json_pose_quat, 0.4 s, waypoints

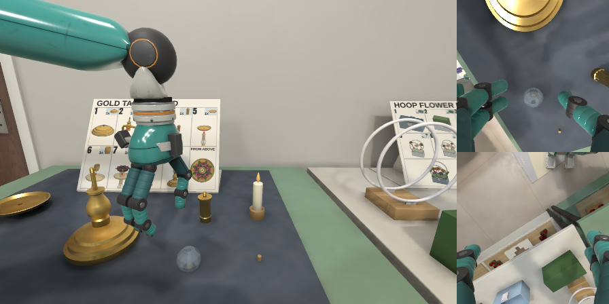R 424 -302 314, 0 0 -100, 0 100 0, 126, tips 0 -75 146, 12 74 147, -12 74 147. L 403 304 104, 0 0 -100, 100 7 0, 62, tips 0 40 146, 12 -39 146, -12 -39 146. Base. Camera 188 49 292, 82 50 -26, 52 -85 0
{"right": {"position": [0.424, -0.302, 0.314], "rotation": [0.002, 0.000, 1.000, 0.001], "gripper": 0.126, "thumb": [0.000, -0.075, 0.146], "index": [0.012, 0.074, 0.147], "middle": [-0.012, 0.074, 0.147]}, "left": {"position": [0.403, 0.304, 0.104], "rotation": [0.002, 0.682, 0.731, -0.001], "gripper": 0.062, "thumb": [0.000, 0.040, 0.146], "index": [0.012, -0.039, 0.146], "middle": [-0.012, -0.039, 0.146]}, "base": [0.000, 0.000, 0.000]}

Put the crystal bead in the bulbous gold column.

{"right": {"position": [0.424, -0.302, 0.313], "rotation": [0.001, 0.000, 1.000, 0.001]}, "left": {"position": [0.411, 0.262, 0.082], "rotation": [0.000, 0.688, 0.726, -0.002], "gripper": 0.063, "thumb": [0.000, 0.041, 0.146], "index": [0.012, -0.038, 0.147]}}
